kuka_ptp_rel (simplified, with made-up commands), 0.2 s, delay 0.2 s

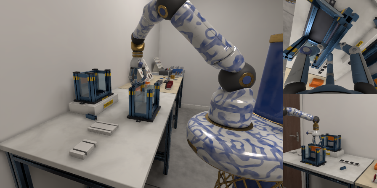R joints 10 43 -66 94 42 71 -55, 348 -388 182, 2 0 -100, 87 -50 2, 27, tips 0 -18 147, 19 12 147, -19 12 147. Torso joints 594. Base. Camera 495 427 355, -20 -94 -28, -98 21 1

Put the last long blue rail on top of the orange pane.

PTP_REL {A1 0.13, A2 0.20, A3 0.24, A4 0.13, A5 0.17, A6 -0.30, A7 -0.10}
GRIP(11.5)
